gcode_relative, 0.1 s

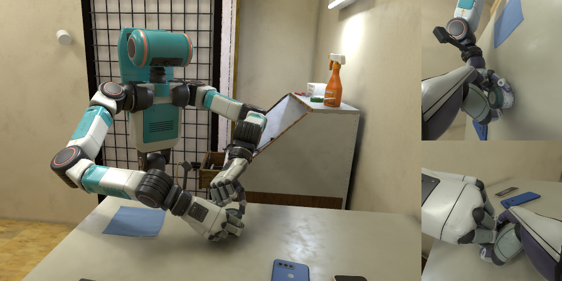R 666 -130 22, -4 79 -62, 100 5 0, 40, tips 16 16 123, 23 70 122, 6 71 122, -8 29 64, -17 31 57. L 658 -127 49, 47 -4 -88, 10 99 1, 24, tips 15 -16 122, 15 -78 123, 7 -32 79, -8 -30 71, -16 -30 62. Camera 1150 -597 426, -75 61 -27, 62 78 2

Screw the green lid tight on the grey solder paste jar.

T1 G91 G1 X-0.1 Y0.2 Z0.0 A0.0 B0.0 C0.0 S25.3
T2 G91 G1 X0.1 Y0.8 Z-0.5 A0.0 B0.1 C-8.1 S8.9
T2 M100 (middle) 0.0 0.4 -1.1
T2 M100 (ring) 0.0 0.3 -1.0
